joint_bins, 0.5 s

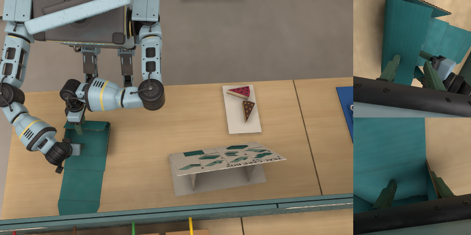R joints 108 11 -87 62 97 -100 -129, 523 -72 758, -43 -1 -91, 1 -100 1, 69. L joints 124 11 -95 109 69 -89 9, 467 -21 856, 37 0 -93, 93 -1 37, 51. Torso joints 334. Base. Camera 904 338 2090, -37 4 -93, -2 100 5

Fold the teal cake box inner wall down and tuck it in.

128 128 128 128 128 128 128 162 123 128 127 119 131 133 119 117 128 128 128 128
